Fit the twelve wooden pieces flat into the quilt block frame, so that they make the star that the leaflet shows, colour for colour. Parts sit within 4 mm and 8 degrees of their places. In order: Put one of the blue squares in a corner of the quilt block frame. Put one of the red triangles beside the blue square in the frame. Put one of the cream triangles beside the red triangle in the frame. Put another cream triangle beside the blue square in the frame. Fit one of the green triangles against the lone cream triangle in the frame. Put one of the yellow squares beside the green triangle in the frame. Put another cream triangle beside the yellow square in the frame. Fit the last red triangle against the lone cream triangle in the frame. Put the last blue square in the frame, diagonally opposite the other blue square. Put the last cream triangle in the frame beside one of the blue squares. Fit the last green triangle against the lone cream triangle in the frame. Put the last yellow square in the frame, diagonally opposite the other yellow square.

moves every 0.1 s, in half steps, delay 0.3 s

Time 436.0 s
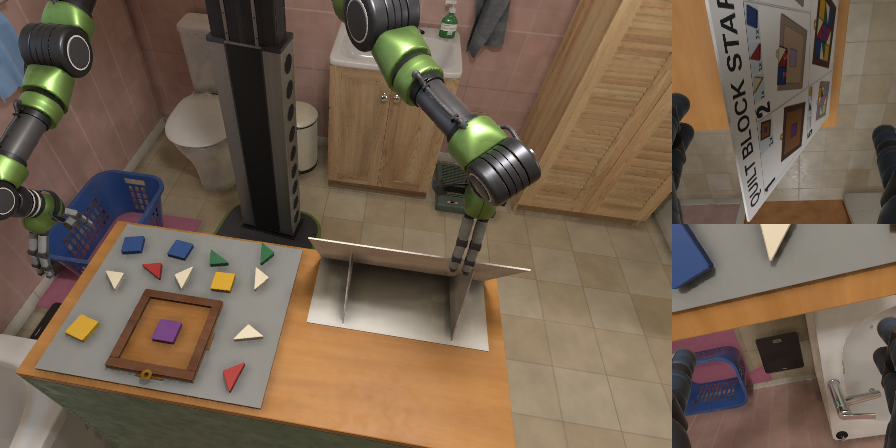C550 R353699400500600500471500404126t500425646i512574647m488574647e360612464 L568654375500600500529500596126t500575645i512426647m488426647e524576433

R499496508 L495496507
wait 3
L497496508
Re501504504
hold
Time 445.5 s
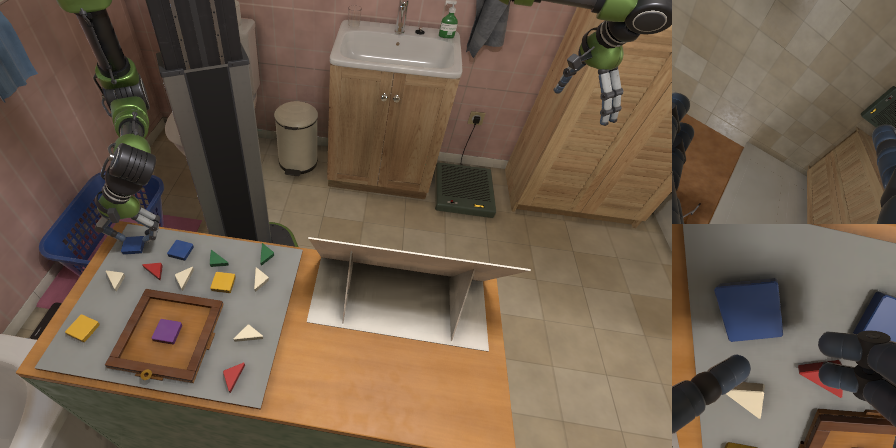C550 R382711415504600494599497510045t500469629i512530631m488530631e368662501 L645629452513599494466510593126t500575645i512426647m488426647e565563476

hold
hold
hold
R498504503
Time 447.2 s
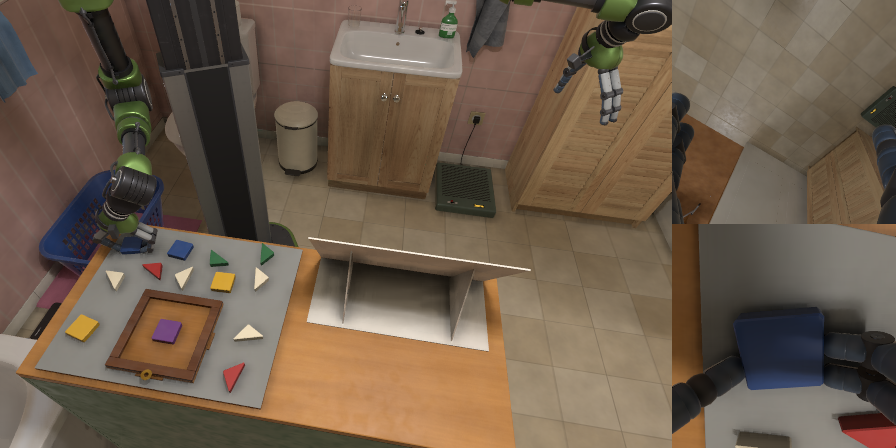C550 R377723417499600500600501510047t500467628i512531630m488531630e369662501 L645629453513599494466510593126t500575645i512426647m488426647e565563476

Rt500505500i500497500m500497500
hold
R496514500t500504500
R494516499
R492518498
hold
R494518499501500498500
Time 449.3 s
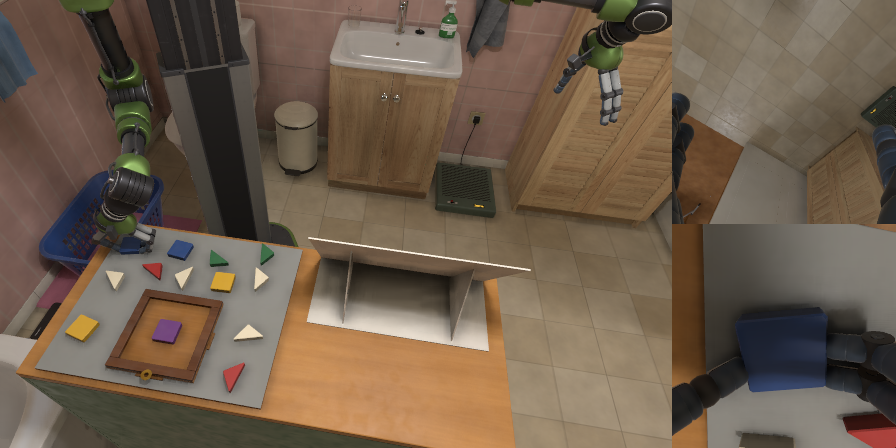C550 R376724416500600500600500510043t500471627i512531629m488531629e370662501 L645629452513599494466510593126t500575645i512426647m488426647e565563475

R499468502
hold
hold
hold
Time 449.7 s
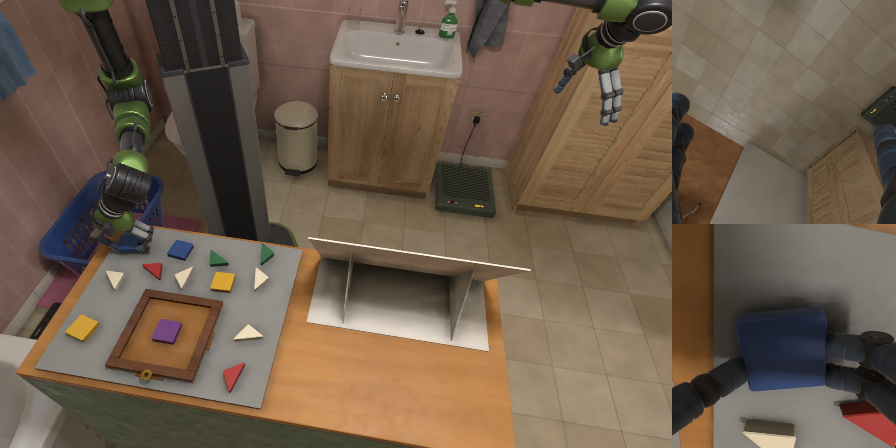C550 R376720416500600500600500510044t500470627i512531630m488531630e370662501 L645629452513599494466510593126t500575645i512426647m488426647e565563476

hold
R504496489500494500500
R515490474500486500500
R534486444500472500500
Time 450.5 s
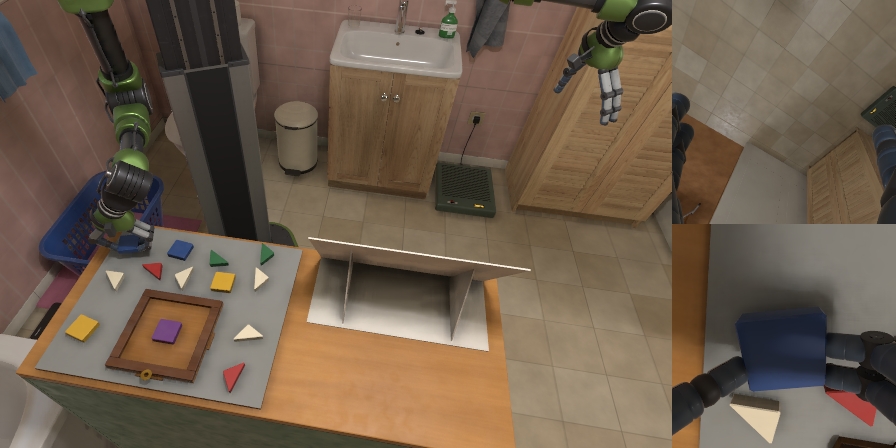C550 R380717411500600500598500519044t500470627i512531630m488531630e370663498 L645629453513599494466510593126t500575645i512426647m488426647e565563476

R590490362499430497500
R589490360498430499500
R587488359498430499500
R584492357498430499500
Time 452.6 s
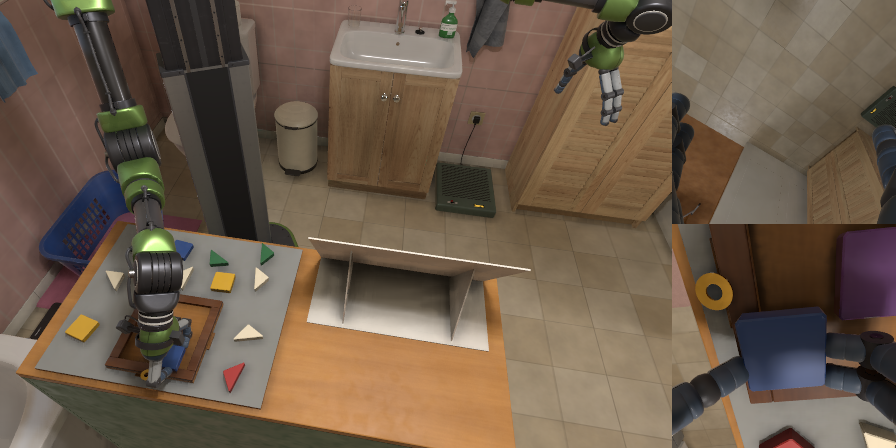C550 R424717340501600501516499599043t500470627i512531630m488531630e393655437 L645629452513599494466510593126t500575645i512426647m488426647e565562476

R467496578
R466502580
R472508565500502500500
R481512545
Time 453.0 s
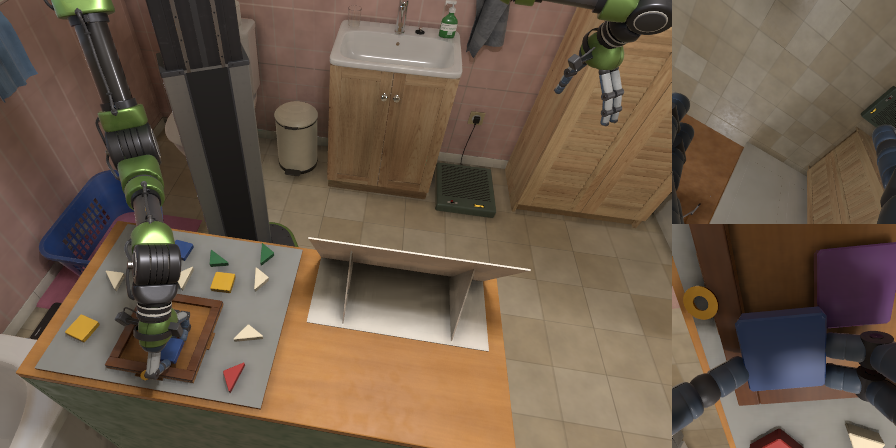C550 R422715345501600500516499599043t500470627i512531630m488531630e391658442 L645629452513599494466510593126t500575645i512426647m488426647e565562476

R491512525
R496512511
hold
hold
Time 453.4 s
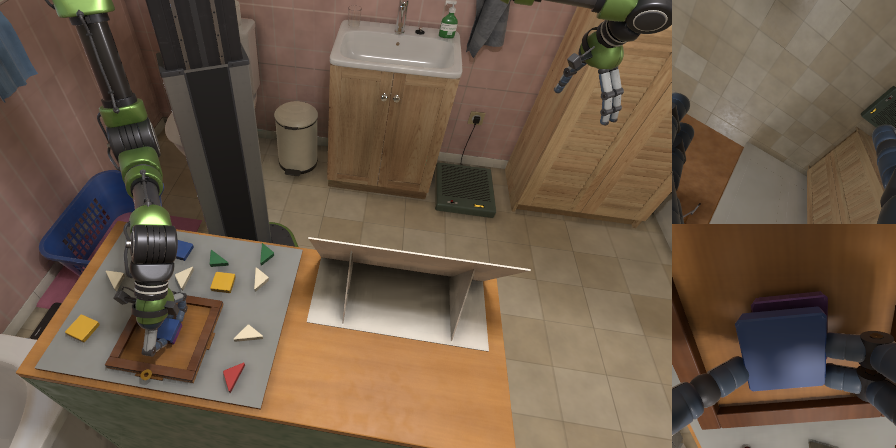C550 R418716356501600500518500598043t500470627i512531630m488531630e387662453 L645628453513599494466510593126t500575645i512426647m488426647e565562476

hold
hold
Rt500506498i500494498m500494498
R497500501t500499500i500499500m500499500
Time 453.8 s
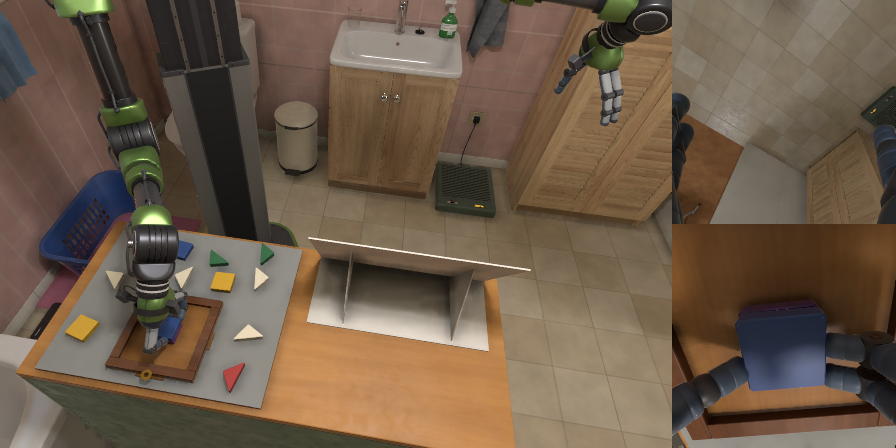C550 R418718357500600500518500598043t500470627i512531630m488531630e386662454 L645629452513599494466510593126t500575645i512426647m488426647e565562476

Rt500499500i500501501m500501501
Rt500498503i500503504m500503504
Rt500497505i500503505m500504506
Ri500503505
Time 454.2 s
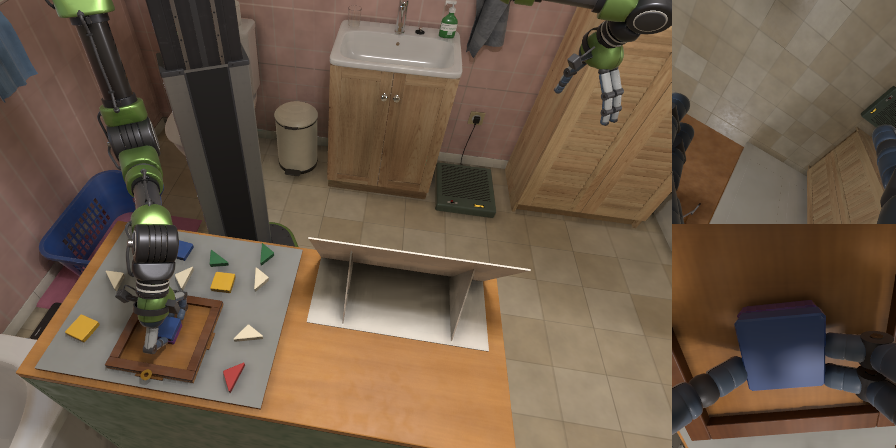C550 R418718357500600500518500598045t500469628i512531630m488531630e386662454 L645629452513599494466510593126t500575645i512426647m488426647e565562476

Rt500498503i500502502m500501502
Rt500498502i500501501
R496496502t500498502m500501500
R494492503m500501500
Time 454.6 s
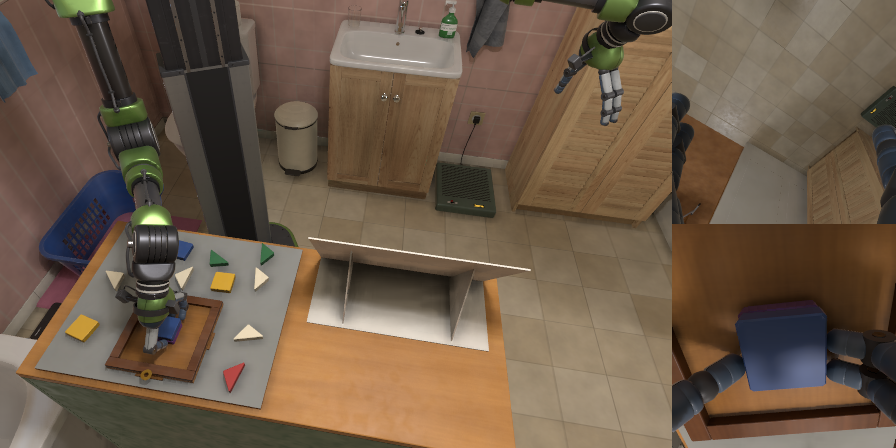C550 R418718357500600500518500598053t500465633i512536636m488536636e386662454 L645629452513599494466510593126t500575645i512426647m488426647e565562476

R491488504500498500500
R487486506500496500500
R485486505499494502500
R487490506
R491494504
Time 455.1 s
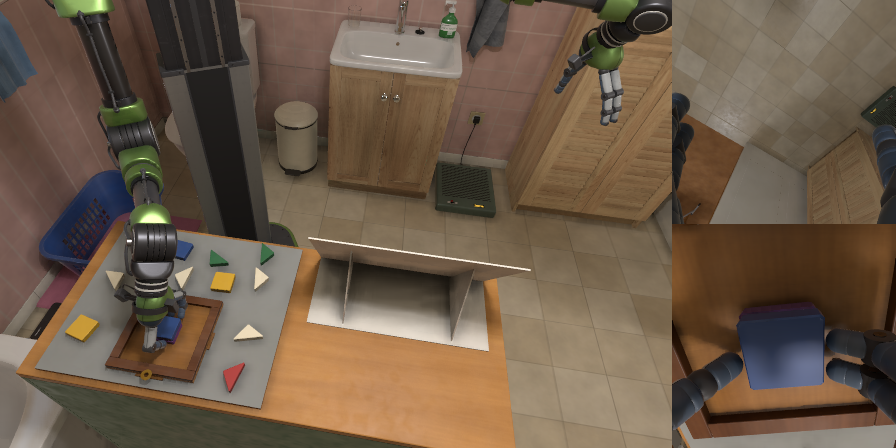C550 R417717357500600500517500598056t500463634i512536636m488536636e386662454 L645629452513599494466510593126t500575645i512426647m488426647e565562476

hold
hold
hold
R497500501501504498500t500504495i500496495m500496495
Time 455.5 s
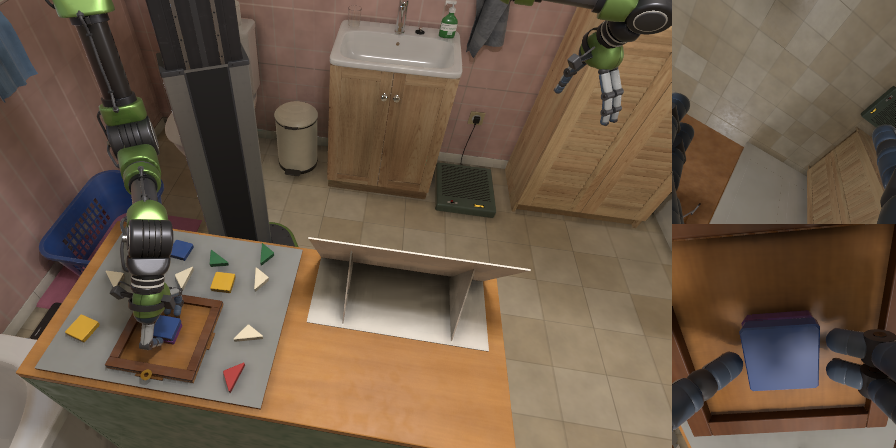C550 R416715358500600500515500599056t500463635i512536636m488536636e385663456 L645629452513599494466510593126t500575645i512426647m488426647e565562476

R497500501500506500500t500505495i500495495m500495495
R497498501m500495496
Rt500504498i500496498m500495498
Rt500504499i500496499
R497496501t500505500i500495500m500495500
R497496501t500501500i500499500m500499500
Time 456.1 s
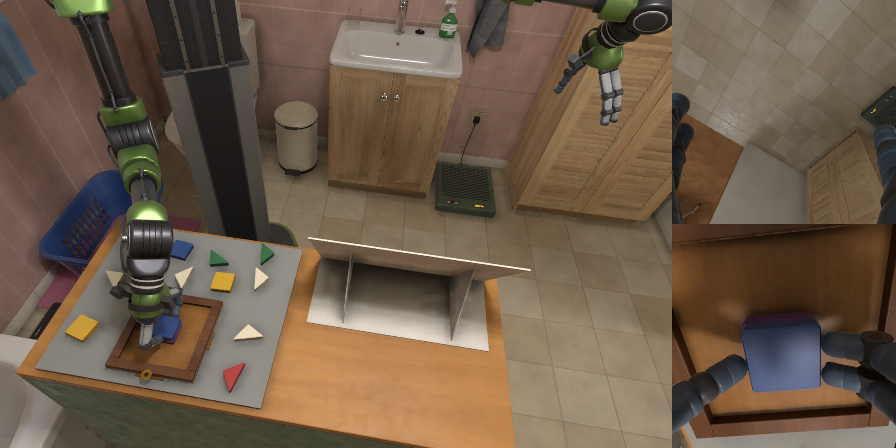C550 R415716358500600500517500599047t500468630i512531631m488532631e385663455 L645629452513599494466510593126t500575645i512426647m488426647e565562476

R497496501t500503499i500498499m500498499
R497494501m500498499
R497490501t500504498i500497499m500496499
R497488501
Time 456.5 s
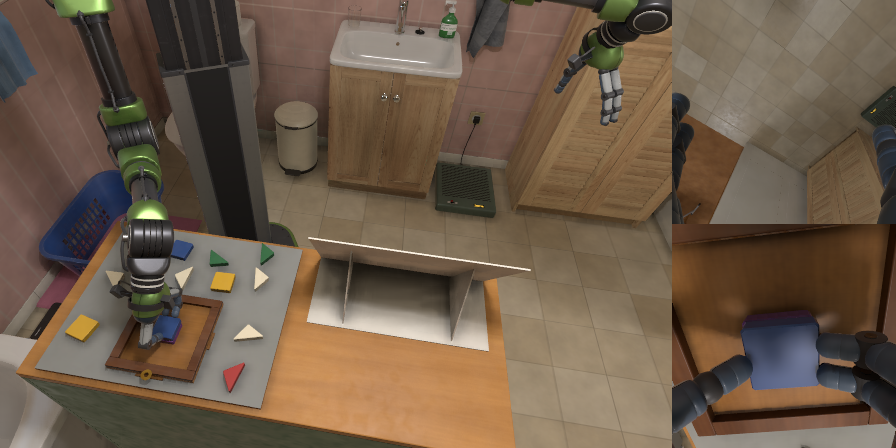C550 R416715358499600500518500598040t500471630i512528631m488528631e385663455 L645629452513599494466510593126t500575645i512426647m488426647e565562476

R497488501t500504499i500497499m500497499
Rt500504499i500497499m500497499
R497494501t500503502i500496501m500496501
Rt500503502
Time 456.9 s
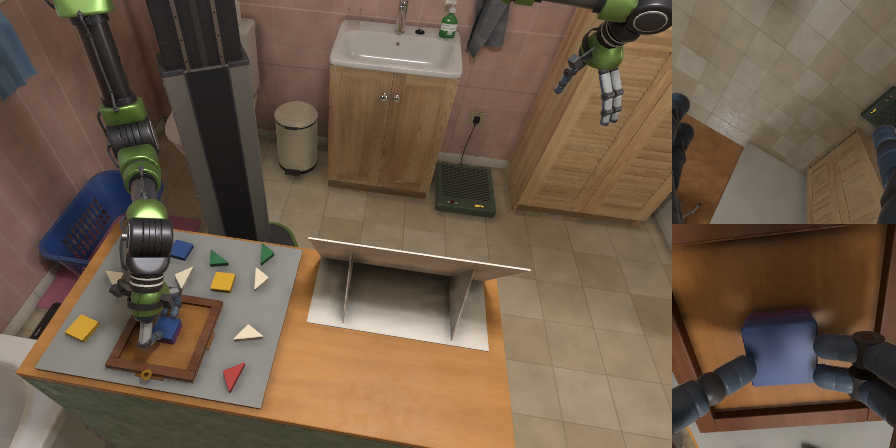C550 R416714358499600500518500598035t500474628i512526630m488525630e385663455 L645629452513599494466510593126t500575645i512426647m488426647e565562476

Rt500503502i500497501m500496501
Rt500504501i500496501m500495501
Rt500505500i500495500m500495500
Rt500505500i500495500m500495500
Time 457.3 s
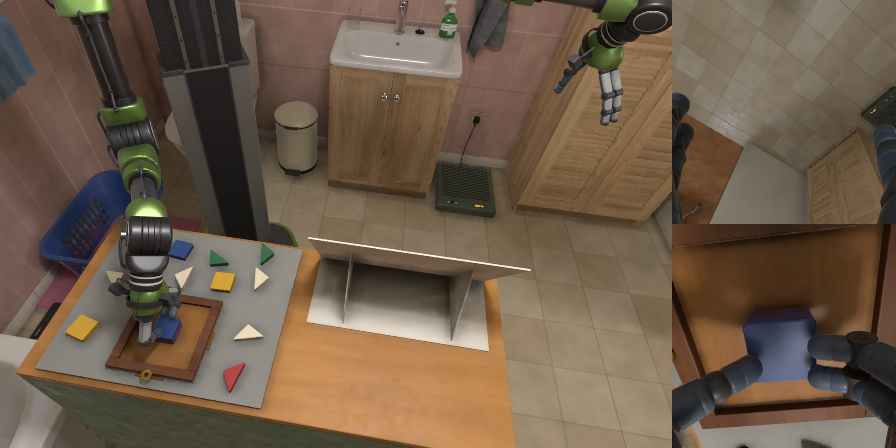C550 R415713358499600500518500598027t500478629i512523630m488522630e385663455 L645629452513599494466510593126t500575645i512426647m488426647e565562476

Rt500505500i500495500m500495500
R501496498t500505500i500495500m500495500
R505488491499500497500t500505500i500495500m500495500
R517480475t500505500i500495500m500495500
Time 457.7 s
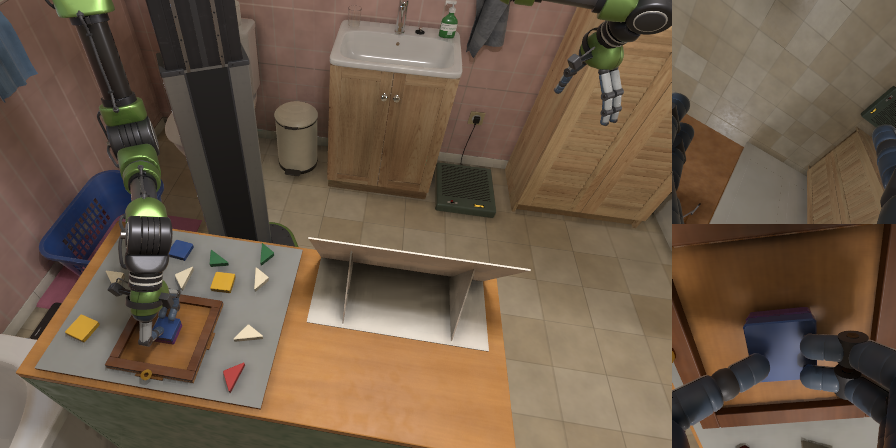C550 R415713358499600500518500598019t500482630i512519631m488517631e385663455 L645629452513599494466510593126t500575645i512426647m488426647e565562476

R533478450499500495500t500505500i500495500m500495500
R545482433499498495500t500505500i500495500m500495500
R545494429499498495500t500505500i500495500m500495500
R536504440i500495500m500496500
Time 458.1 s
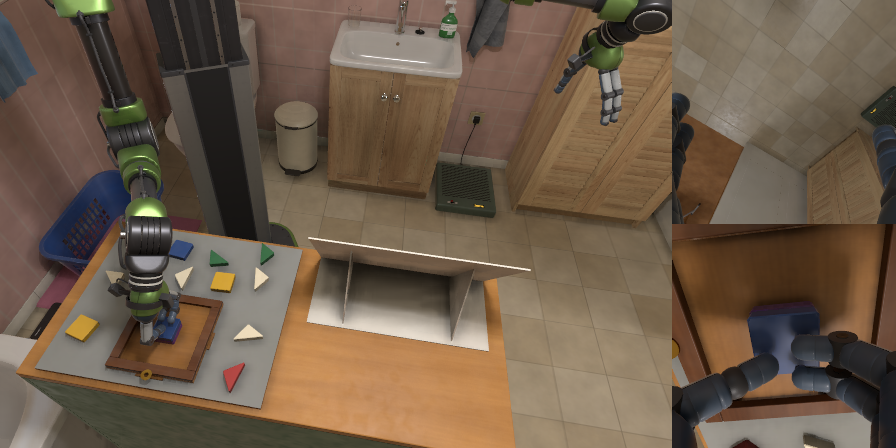C550 R417711356500600500518500598006t500489629i512513631m488511631e386662454 L645629452513599494466510593126t500575645i512426647m488426647e565562476

R524514463t500503499i500498499m500498499
R511514481t500507495i500494497m500494497
Rt500511492i500492495m500491495
Rt500512491i500491495m500490494
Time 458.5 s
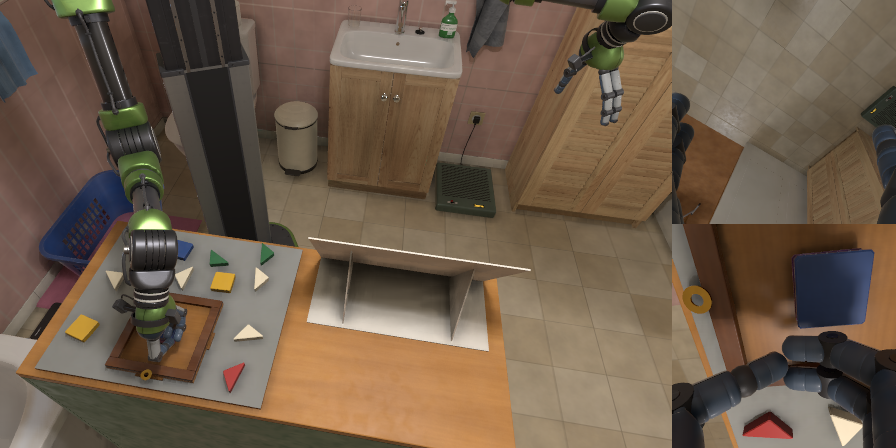C550 R424710346503600500517500599000t500494630i512507631m488506631e391658443 L645629452513599494466510593126t500575645i512426647m488426647e565562476

R497500501498500499500t500508495i500494497m500493496
Rt500505497i500496498m500495497
Rt500504498m500495498
hold
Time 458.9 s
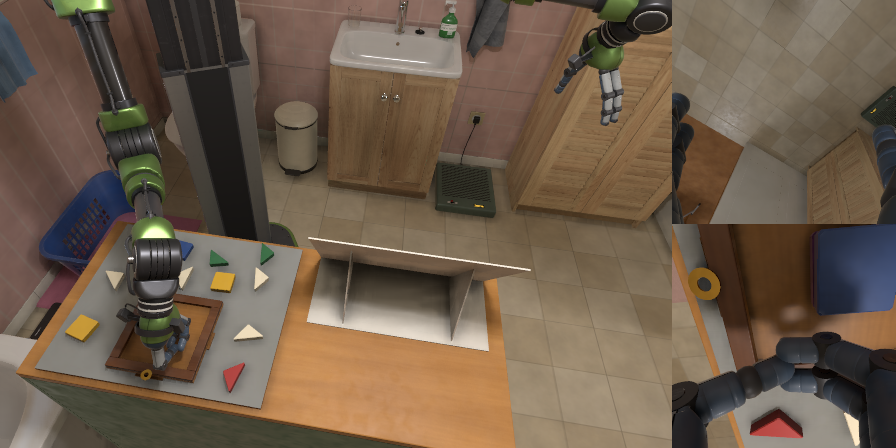C550 R425712343503600499517500599000t500498627i512504629m488503629e392657441 L645629452513599494466510593126t500575645i512426647m488426647e565562476

Rt500504498i500497499m500496498
Rt500503498
Rt500502498m500497498
Rt500502499i500498499
Rt500503498i500497498
Rt500504497i500496498m500496497
Rt500504497m500496498
hold
R495492504t500500499i500500499m500500499
R492482509t500488502i500511501m500511501
R482470527t500476502i500523501m500522501
R468460548501500503500t500473502i500521501m500526501
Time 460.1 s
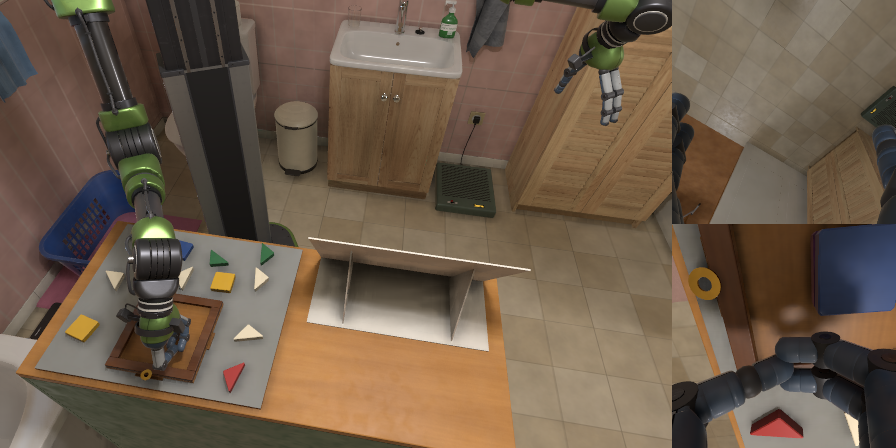C550 R425712343503600499517501599000t500497628i512503630m488503630e392657441 L645629452513599494466510593126t500575645i512426647m488426647e565562476

R455464567502502504500i500516500
R450474575501502505500i500511500
R456492565502502504500
R467508546
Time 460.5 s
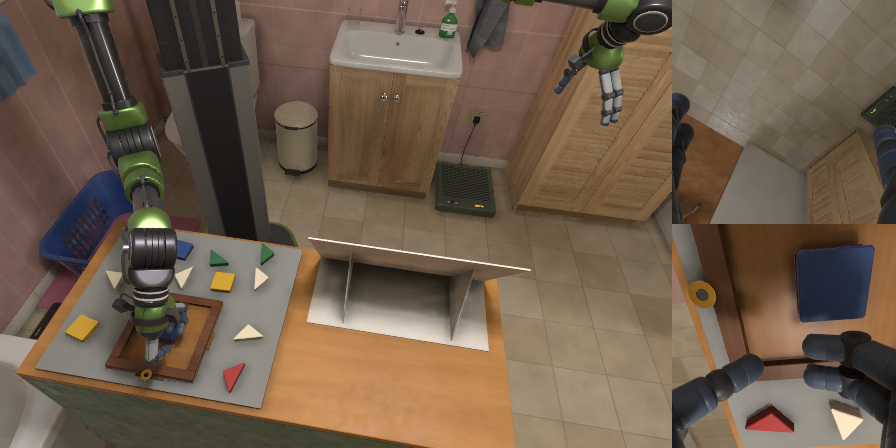C550 R423708348502600499517501599032t500474630i512522631m488524631e390659444 L645629452513599494466510593126t500575645i512426647m488426647e565562476

R479514525
R489512512502500501500
hold
hold
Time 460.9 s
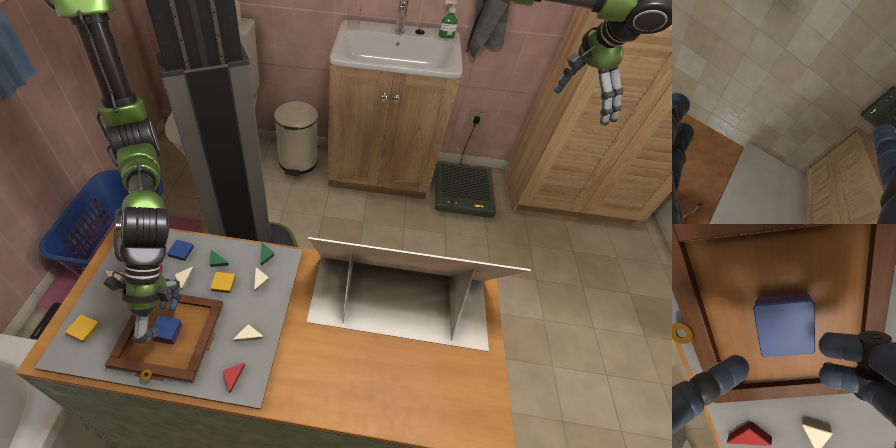C550 R416706357501600500518500598045t500468630i512530631m488530631e386662454 L645628453513599494466510593126t500575645i512426647m488426647e565562476

hold
hold
R497510501
R498520499
R498530499
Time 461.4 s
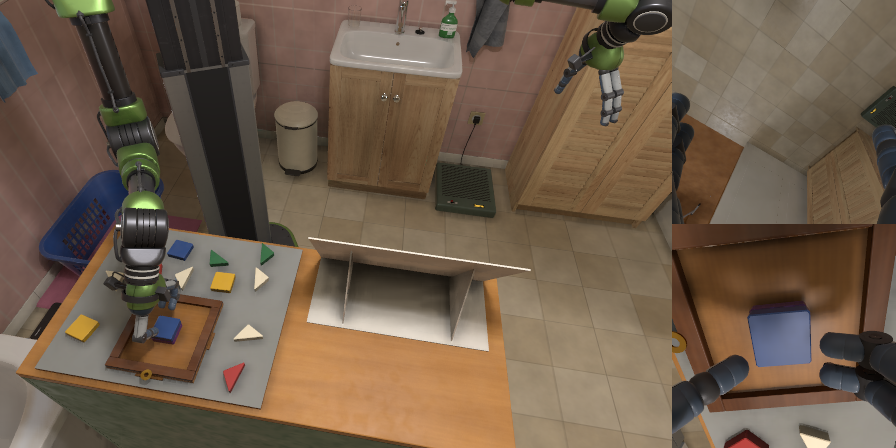C550 R415708358500600500518500598045t500468630i512531631m488531631e385663455 L645629452513599494466510593126t500575645i512426647m488426647e565562476

R499534502
R499530502
R499524502
R497514501
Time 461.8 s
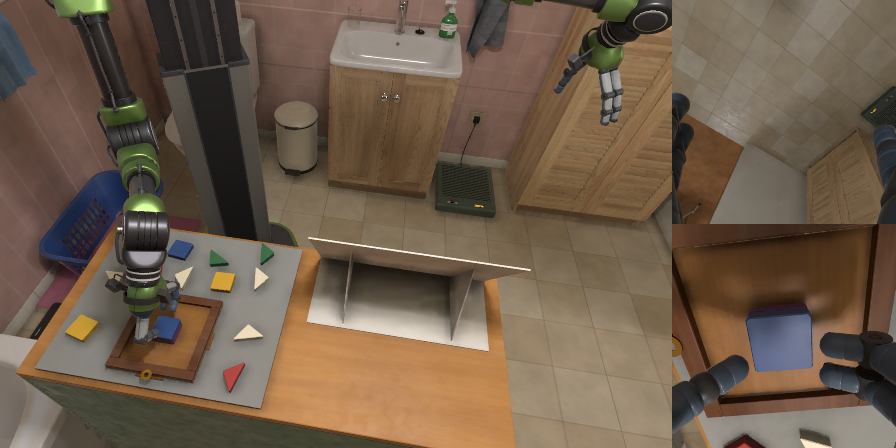C550 R415710358500600500518500598045t500468630i512531631m488531631e385663455 L645629452513599494466510593126t500575645i512426647m488426647e565562476

R497508501
hold
hold
hold
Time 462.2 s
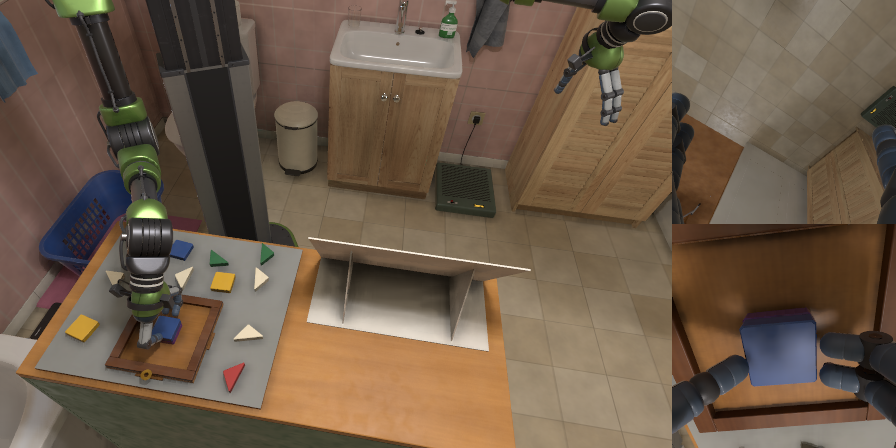C550 R416714358500600500518500598045t500468630i512531631m488531631e385663455 L645629452513599494466510593126t500575645i512426647m488426647e565562476

Rt500504500i500496500m500495500
Rt500505500i500495500
Rt500505500i500495500m500495500
Rt500500499i500498500m500500499
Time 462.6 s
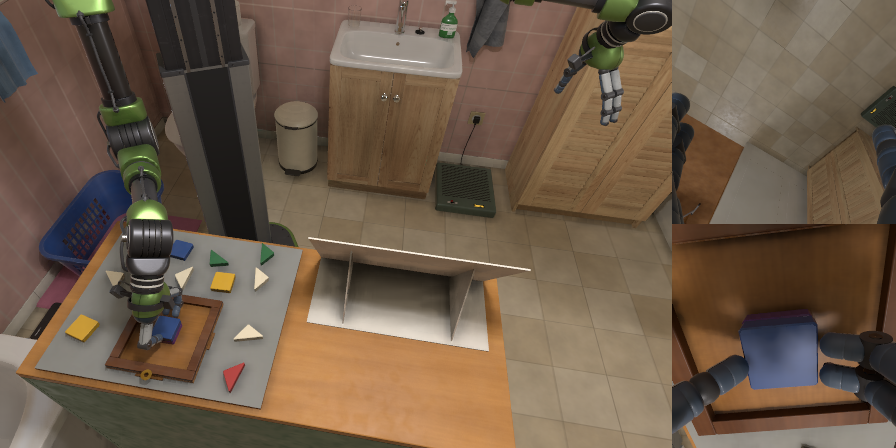C550 R416715358500600500518500598045t500468630i512531631m488531631e385663455 L645629452513599494466510593126t500575645i512426647m488426647e565562476

Rt500504498i500498499m500497498
Ri500498499
Rt500506499i500496499m500496499
Rt500505499m500495499
R497498501t500506498i500495498
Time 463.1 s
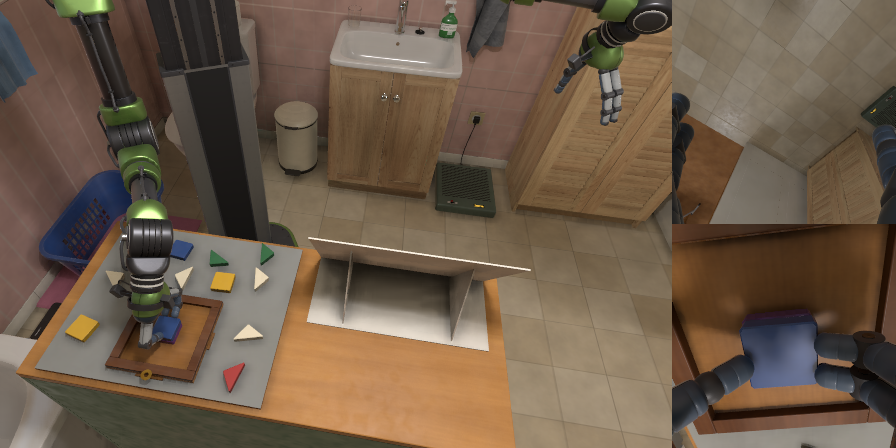C550 R416715358500600500518500598037t500473629i512527631m488527630e385663455 L645629452513599494466510593126t500575645i512426647m488426647e565562476

Rm500494498
R497496501t500507497i500494498m500493498
R497492501
R497486501
R497478501t500509496i500493497m500492497
R499470502
R499466502
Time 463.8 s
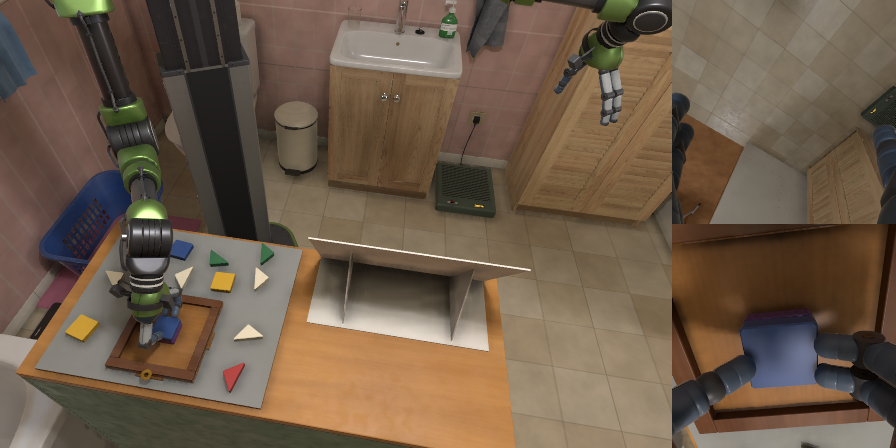C550 R416714358500600500518500598037t500473629i512527631m488527631e385663455 L645629452513599494466510593126t500575645i512426647m488426647e565562476

R499464502t500511495i500491497m500491497
R497474501
R497484501m500490496
Rt500512494i500490496m500489496
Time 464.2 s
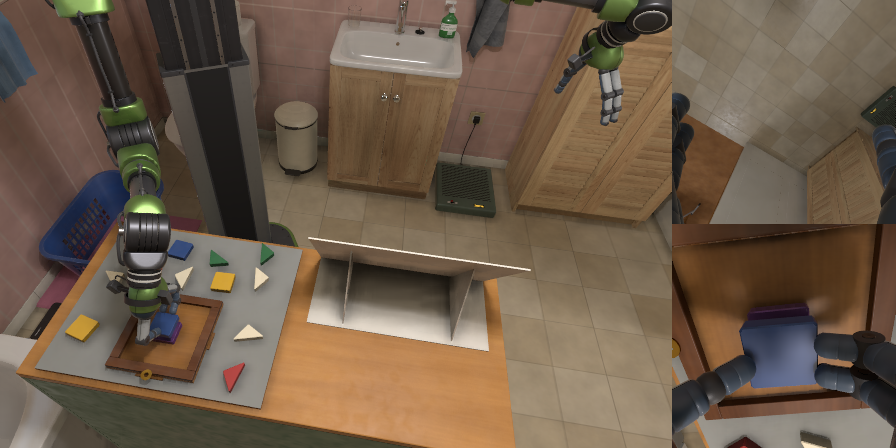C550 R416710358500600500518500598037t500473629i512527631m488527631e385663455 L645629452513599494466510593126t500575645i512426647m488426647e565562476

hold
Rt500513494i500489496
Rt500514493m500488495
R500496496
R506492485
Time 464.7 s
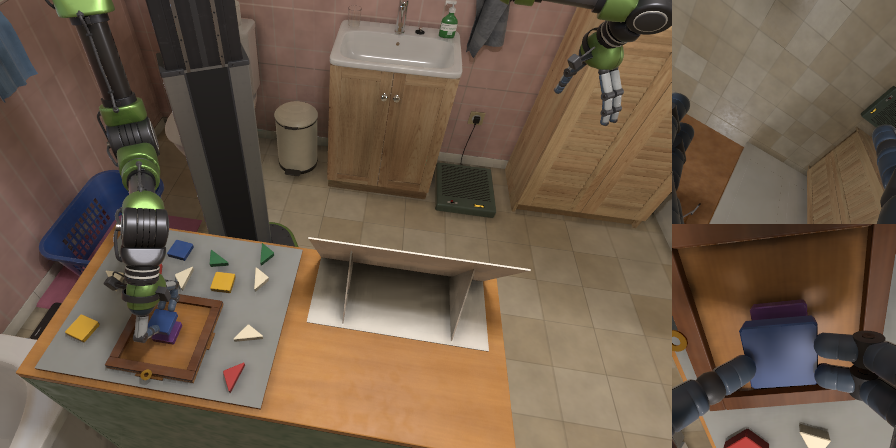C550 R416707358500600500518500598037t500473629i512527631m488527631e386663455 L645629452513599494466510593126t500575645i512426647m488426647e565562476

R519494467
R536502445
R543514432498498499500
R541526436
R529532452
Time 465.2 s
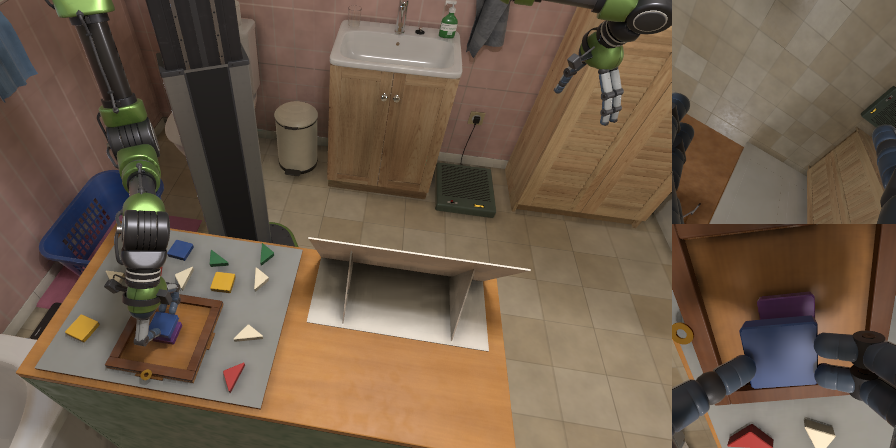C550 R418707355500600500518500598037t500473629i512527631m488527631e387662452 L645629452513599494466510593126t500575645i512426647m488426647e565562476

R519530471
R509524489
hold
hold
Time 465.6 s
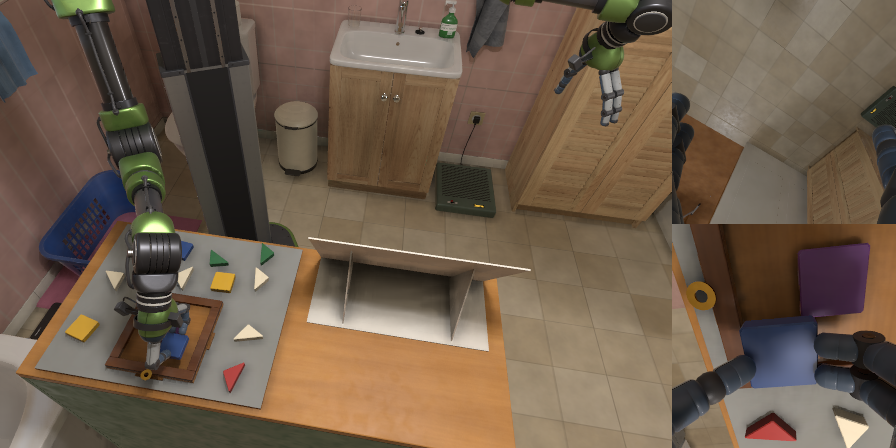C550 R424711345500600500517500599037t500473629i512527631m488527631e391658443 L645629452513599494466510593126t500575645i512426647m488426647e565562476

hold
hold
R498504499
R499508497
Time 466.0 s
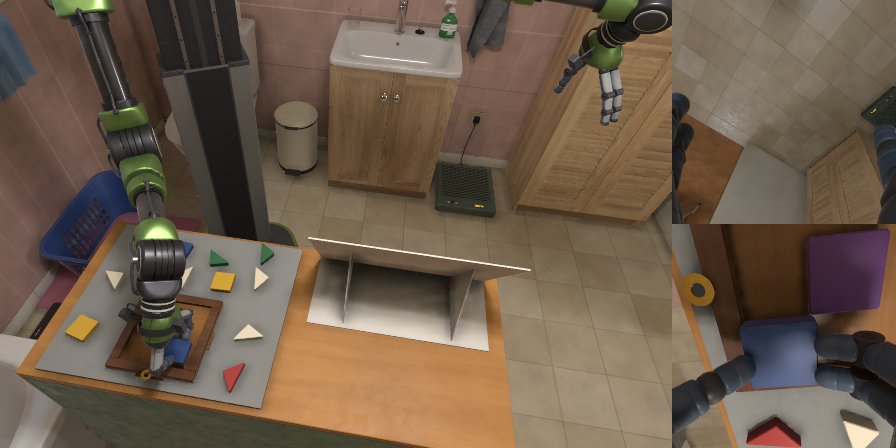C550 R425713344500600500517500599037t500473629i512527631m488527631e392657441 L645629452513599494466510593126t500575645i512426647m488426647e565562476

R498512499
R497516501
R499518502
R499516502
R502510497
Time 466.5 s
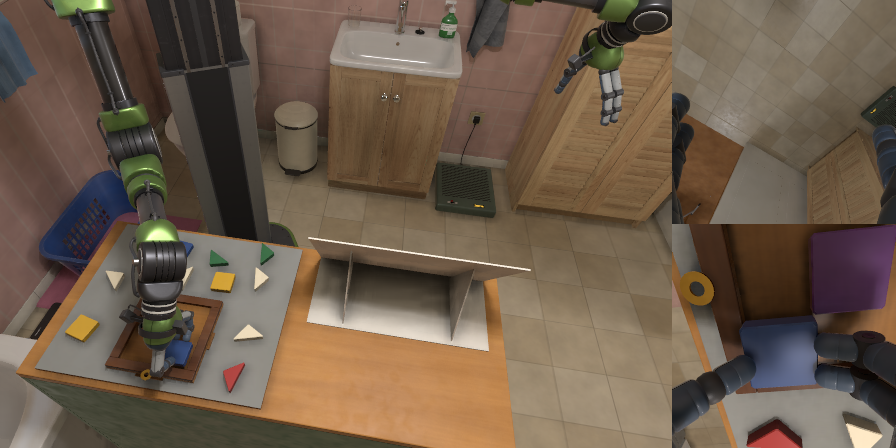C550 R425715344500600500517500599037t500473629i512527631m488527631e392657441 L645629452513599494466510593126t500575645i512426647m488426647e565562476

R503506495
hold
hold
hold
